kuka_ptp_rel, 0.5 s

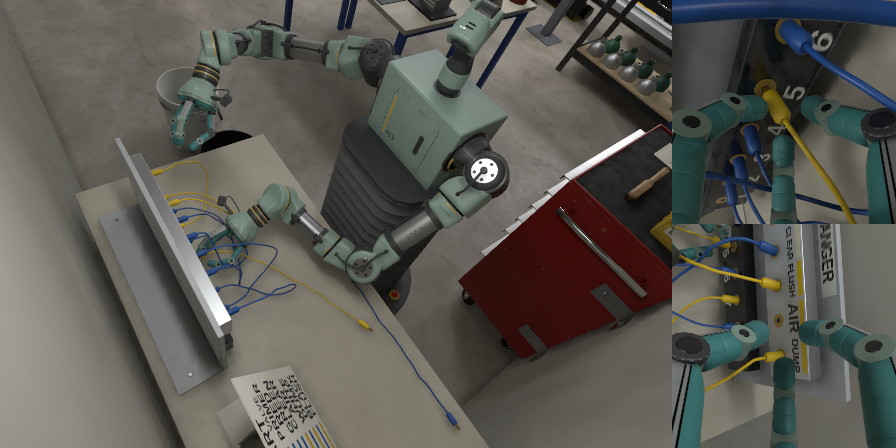R joints 58 58 -39 109 100 -69 77, 591 -245 279, 63 56 -54, 78 -46 43, 26, tips 0 -21 146, 18 11 147, -18 11 147. L joints 45 1 -69 85 8 -96 154, 639 -50 72, 92 6 -39, -20 -79 -58, 30, tips 0 23 147, 20 -11 147, -20 -12 146. Torso joints 361. Base. Camera 786 430 1018, -44 -35 -83, -81 55 20

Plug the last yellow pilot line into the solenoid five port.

R: PTP_REL {A1 -0.11, A2 0.01, A3 0.02, A4 0.03, A5 -0.08, A6 0.08, A7 -0.03}
R: GRIP(26.6)
L: PTP_REL {A1 -0.42, A2 -0.06, A3 0.40, A4 0.25, A5 -0.37, A6 -0.01, A7 -0.39}
L: GRIP(20.2)
L: SET_thumb({thumb_x 0.0, thumb_y -5.0, thumb_z 0.0})
L: SET_index({index_x -4.0, index_y 3.1, index_z 0.0})
L: SET_middle({middle_x 4.3, middle_y 2.1, middle_z -0.5})
